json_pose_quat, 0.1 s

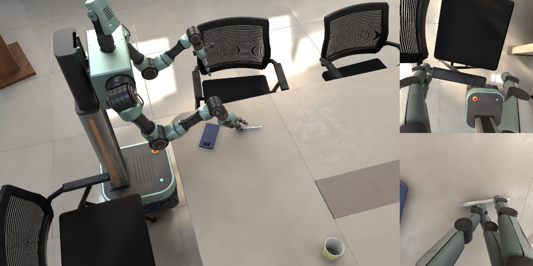R 571 -240 14, 46 -1 -89, 89 -2 46, 0, tips 0 26 141, 12 60 153, -12 25 158. L 542 237 47, 26 0 -97, 0 -100 0, 126, tips 0 75 145, 12 -74 147, -12 -74 147. Camera 170 -1320 1477, 12 60 -79, 97 -25 -4
{"right": {"position": [0.571, -0.240, 0.014], "rotation": [0.167, 0.696, 0.678, 0.165], "gripper": 0.000, "thumb": [0.000, 0.026, 0.141], "index": [0.012, 0.060, 0.153], "middle": [-0.012, 0.025, 0.158]}, "left": {"position": [0.542, 0.237, 0.047], "rotation": [0.000, -0.992, 0.000, -0.129], "gripper": 0.126, "thumb": [0.000, 0.075, 0.145], "index": [0.012, -0.074, 0.147], "middle": [-0.012, -0.074, 0.147]}}

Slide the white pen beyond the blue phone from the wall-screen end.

{"right": {"position": [0.571, -0.240, 0.018], "thumb": [0.000, 0.039, 0.131], "index": [0.012, 0.069, 0.149], "middle": [-0.012, 0.009, 0.155]}}
